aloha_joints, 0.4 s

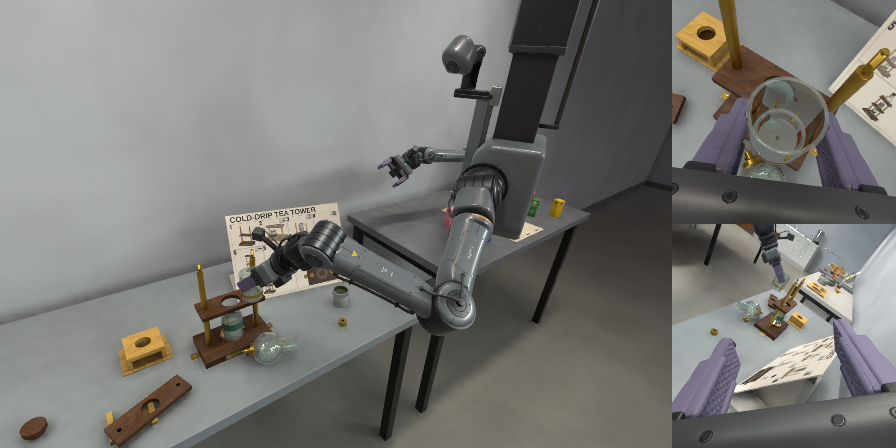R joints 53 70 -59 131 -16 25 -146, 397 -59 374, 8 99 -9, 76 0 65, 81. L joints -15 59 45 98 -70 -16 -111, 478 624 245, 75 0 -66, 0 -100 0, 57. Torso joints 322. Base. Camera -48 1167 757, 43 -80 -42, -87 -50 5
[-0.266, 1.024, 0.788, 1.712, -1.215, -0.278, -1.934, 0.61, 0.932, 1.214, -1.034, 2.282, -0.288, 0.436, -2.551, 0.86, 0.322, 0.000, 0.000, 0.000]

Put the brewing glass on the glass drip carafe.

[0.036, 1.178, 0.345, 1.418, -1.064, -0.084, -2.091, 0.50, 0.932, 1.216, -1.034, 2.285, -0.287, 0.437, -2.550, 0.86, 0.322, 0.000, 0.000, 0.000]
